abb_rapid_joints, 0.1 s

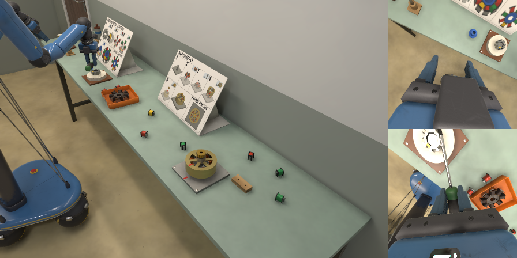R joints -12 17 93 0 -110 154, 521 -123 152, 0 0 -100, 62 -79 0, 27. L joints 6 -10 136 3 -95 -4, 449 242 242, 52 0 -86, 0 -100 0, 68. Torso joints 795. Base. Camera -344 -1572 836, 63 50 -59, 63 -78 1
T_ROB_R: MoveAbsJ [-11.8,16.6,93.3,-0.1,-109.9,153.6], vmax, fine, tool0;
T_ROB_R: g_MoveTo 26.9;
T_ROB_L: MoveAbsJ [5.7,-9.5,135.9,2.9,-95.4,-4.4], vmax, fine, tool0;
T_ROB_L: g_MoveTo 67.8;
Set_torso [794.6];
Set_base [0.0,0.0,0.0];

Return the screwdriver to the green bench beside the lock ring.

T_ROB_R: MoveAbsJ [-11.7,16.5,93.5,0.0,-110.0,153.4], vmax, fine, tool0;
T_ROB_R: g_MoveTo 0.0;
T_ROB_L: MoveAbsJ [5.5,-9.6,136.0,2.7,-95.3,-4.3], vmax, fine, tool0;
Set_base [10.4,47.7,0.1];
